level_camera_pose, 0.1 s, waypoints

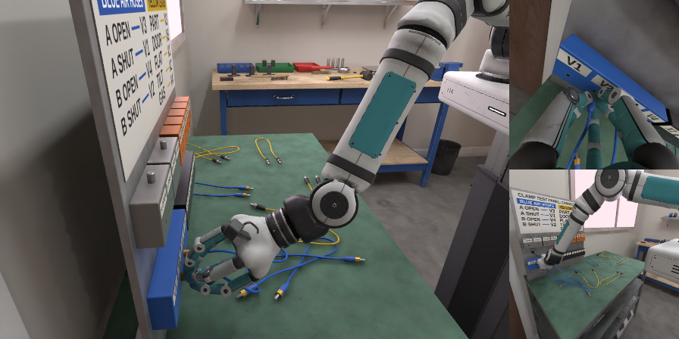R -95 394 407, -87 49 -9, 5 27 96, 7, tips 0 -9 145, 9 -3 145, 5 8 146, -9 12 146, -13 -5 146. Base. Camera 520, 0 45 90, 100 -1 0
R476598352413549491505527596007t500500500i500500500m500500500r500500500l500500500 B500500500

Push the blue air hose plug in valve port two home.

R475598352414550491506527596024t500522485i472509476m482473475r519473475l530511475
